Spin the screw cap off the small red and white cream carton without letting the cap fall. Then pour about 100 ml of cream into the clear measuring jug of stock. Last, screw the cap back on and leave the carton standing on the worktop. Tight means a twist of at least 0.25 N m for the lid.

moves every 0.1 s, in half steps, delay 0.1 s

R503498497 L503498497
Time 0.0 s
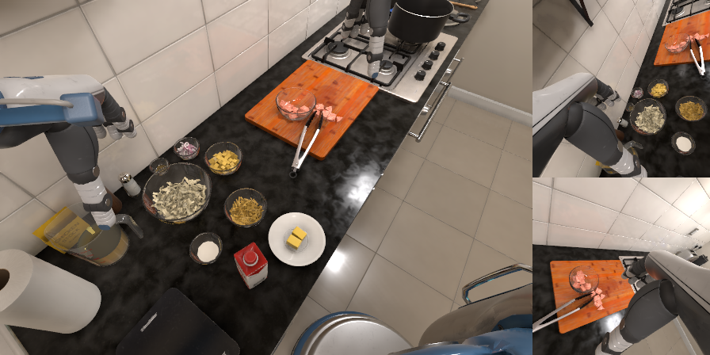C555 R555588402500600500485500599136t521485675i530648677m506649678r482650673l460647646e673535369 L444584313501600500514500401136t521515675i530352677m506351678r482350673l460353646e428612222

hold
Ri501500500m501500500r500485502l500497502
Ri503500500m502500500r501441491l502469509
Rm503500500r502417458l509424494 L504496498
Ri502501500r503434425l510416453
Rr502473437l506450436
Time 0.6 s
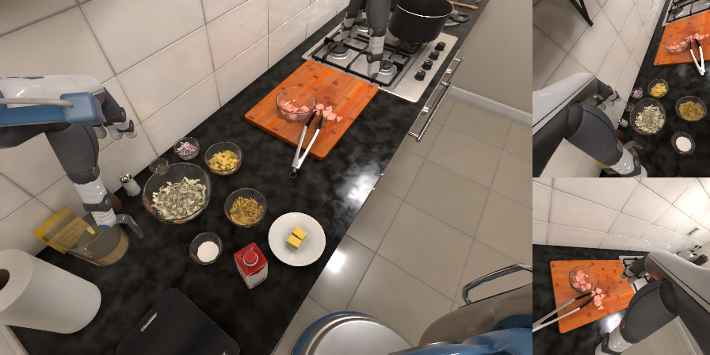C555 R554588402501600500485500599136t521485675i533649677m509649678r484561626l468566634e673535369 L444584313501600500514500401136t521515675i530352677m506351678r482350673l460353646e428611222

R504498498r501496470l501489454
Rl500502481
Rr500500497
Rl501500497 L503498497
Rl501501498
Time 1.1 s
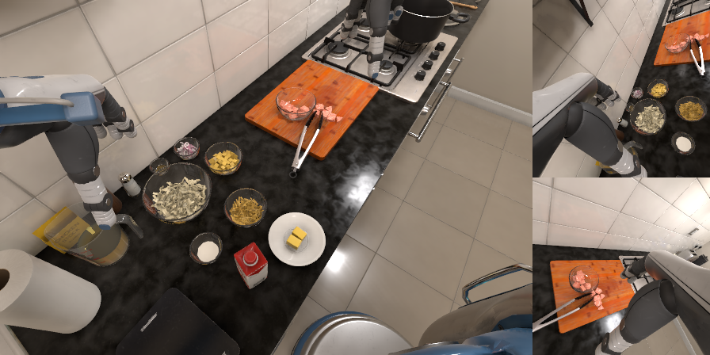C555 R555588402501600500485500599136t521484675i533648677m509649678r485557594l469555586e673535369 L444584313501600500514500401136t521515675i530352677m506351678r482350673l460353646e428612222

Re494498503 Le506500497
Re496492504 L503498497e508498494
R503498497e495488506 Le512498493
Re495490506 Le512498493
Re495488506 Le515496492
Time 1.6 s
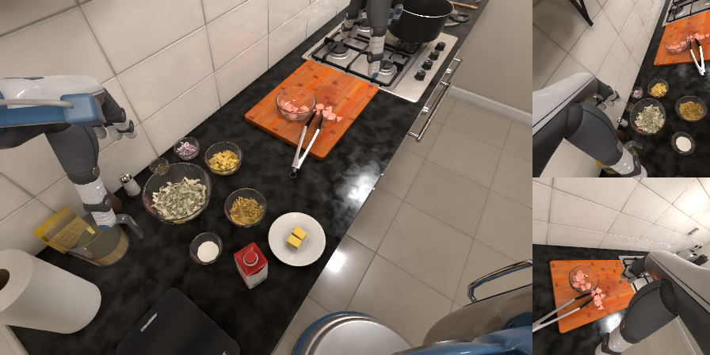C555 R555588402501600500485500599136t521484675i533648677m509649678r485557593l470556585e673532370 L444584313501600500514500401136t521515675i530352677m506351678r482350673l460353646e430611221

Re495486506 Le517496491
Re496482507 Le519494488
R504500498e496482507 Le521494487
Re495482506 Le524492486
Re495482506 Le524492486
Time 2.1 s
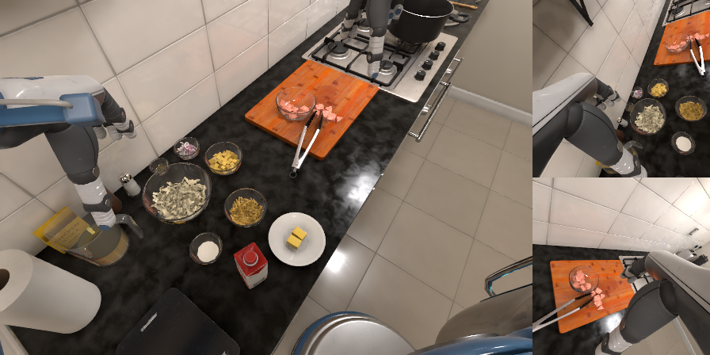C555 R555589402501600500485500599136t521484675i533648677m509649678r485557593l470556585e674528371 L444584313501600500514500401136t521515675i530352677m506351678r482350673l460353646e434610219

Re495480506 Le525490485
Re495482506 Le525488485
Re495482506 Le525486485
Re493482504 Le526486484
Re493482504 Le524486484
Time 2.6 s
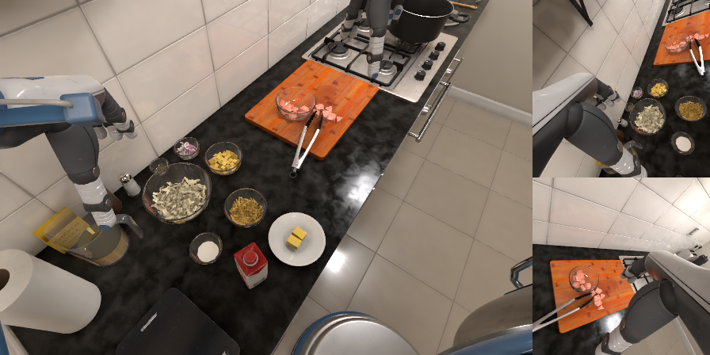C555 R555589402501600500485501599136t521484675i533648677m509649678r485557593l470556585e674522372 L444584313501600500514500401136t521515675i530352677m506351678r482350673l460353646e442607214

Re493484504 Le522486485
R501496499e493486504 Le519486488
Re494488503 Le517488491
R503496497e494492503 L501496499e511490494
Re494496503 Le507492496
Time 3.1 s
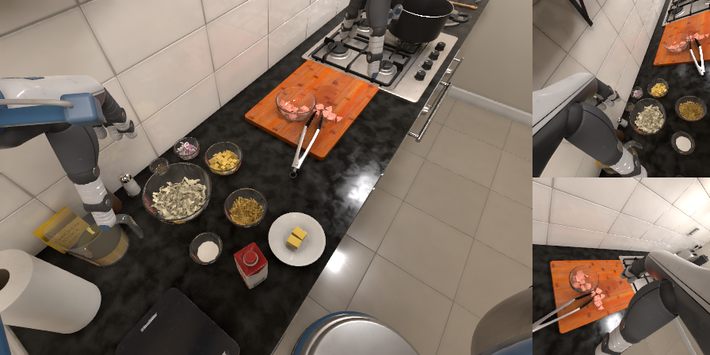C555 R555588402501600500485501599136t521484675i533648677m509649678r485557593l470556585e673518373 L444584313501600500514500401136t521515675i530352677m506351678r482350673l460353646e447605211

hold
hold
hold
R503498494500504500500t500503501i501497501m500497500 L507500496501498499500t500497501i500503501m500503500r500503500l500502501e504498490
R504500490500508500500t500506502i501493501m500493500 L511508491504496493500t500494501i500506501m500507500r500507500l500505503e512500476
